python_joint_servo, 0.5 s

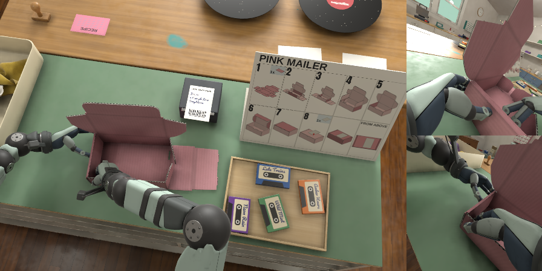R joints 118 16 54 102 30 1 -3, 509 30 42, -23 38 -89, 97 18 -17, 26, tips 30 45 99, 18 79 107, 3 90 105, -11 90 102. L joints 81 30 77 53 1 -51 -21, 621 61 57, -41 -86 -29, -91 41 7, 65, tips 16 -10 105, 16 -88 105, 4 -88 108, -11 -90 102. Torso joints 617. Base. Camera 224 -263 1100, 38 0 -92, 1 -100 1
right.servo_j([2.066, 0.285, 0.937, 1.774, 0.527, 0.023, -0.050])
right.gripper.move(0.026)
right.move_thumb(0.030, 0.045, 0.099)
right.move_index(0.018, 0.079, 0.107)
right.move_middle(0.003, 0.090, 0.105)
right.move_ring(-0.011, 0.090, 0.102)
left.servo_j([1.413, 0.528, 1.340, 0.927, 0.024, -0.892, -0.365])
left.gripper.move(0.065)
left.move_thumb(0.016, -0.010, 0.105)
left.move_index(0.016, -0.088, 0.105)
left.move_middle(0.004, -0.088, 0.108)
left.move_ring(-0.011, -0.090, 0.102)
torso.move(0.617)
base.move(0.000, 0.000, 0.000)

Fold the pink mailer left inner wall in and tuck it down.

right.servo_j([2.062, 0.278, 0.938, 1.768, 0.526, 0.023, -0.048])
right.gripper.move(0.031)
right.move_thumb(0.029, 0.050, 0.097)
right.move_index(0.021, 0.099, 0.099)
right.move_middle(0.003, 0.090, 0.104)
left.servo_j([1.412, 0.532, 1.340, 0.943, 0.024, -0.878, -0.365])
left.gripper.move(0.064)
left.move_thumb(0.017, -0.010, 0.106)
left.move_index(0.016, -0.087, 0.105)
left.move_middle(0.004, -0.086, 0.107)
left.move_ring(-0.010, -0.090, 0.102)
